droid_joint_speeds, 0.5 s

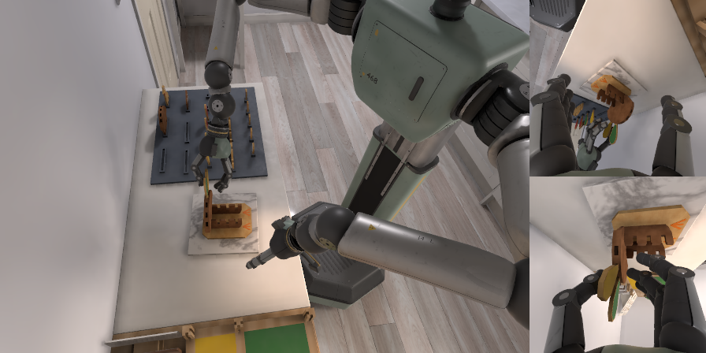R joints 85 62 -112 116 -28 -17 -16, 547 -189 157, 45 40 -80, -80 58 -16, 28, tips 0 -25 145, 23 35 147, 0 21 146, -23 34 147. L joints 94 43 -111 112 -47 0 -9, 503 85 184, 10 -41 -91, 97 24 0, 126, tips 0 76 145, 23 -74 147, 0 -74 147, -23 -74 147. Torso joints 833. Base. Camera 725 344 954, -34 -48 -81, -84 53 4

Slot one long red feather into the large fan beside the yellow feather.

[0.31, 0.24, 0.05, 0.17, -0.47, 0.18, 0.11, 0.78, 0.000, 0.000, 0.000, 0.000, 0.000, 0.000, 0.000, 0.000, 0.000, 0.000, 0.000, 0.000, 0.00, 0.00, 0.00, -0.01, 0.00, 0.01, 0.00, 0.00, 0.000, 0.000, 0.000, 0.000, 0.000, 0.000, 0.000, 0.000, 0.000, 0.000, 0.000, 0.000, -0.001, 0.000, 0.000, 0.000]
